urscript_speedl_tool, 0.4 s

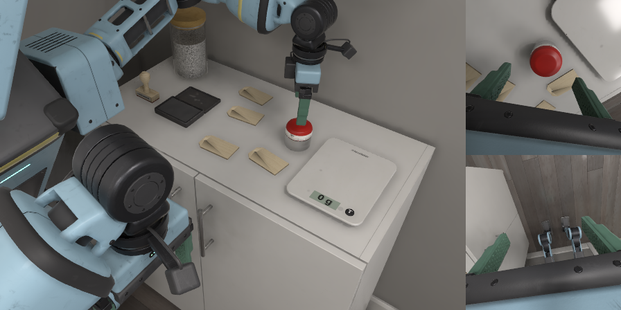R -98 485 280, 0 100 0, -59 0 -81, 110. L 155 563 785, -1 100 1, -9 1 -100, 94. Camera 674, 0 67 74, 100 -1 0

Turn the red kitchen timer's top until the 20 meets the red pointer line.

speedl(in_tool([0.000, 0.000, 0.000, 0.00, 0.00, 0.00]), a=5) # right
rq_move(0) # right
speedl(in_tool([0.005, -0.001, 0.007, 0.01, -0.01, -0.01]), a=5) # left
rq_move(37) # left
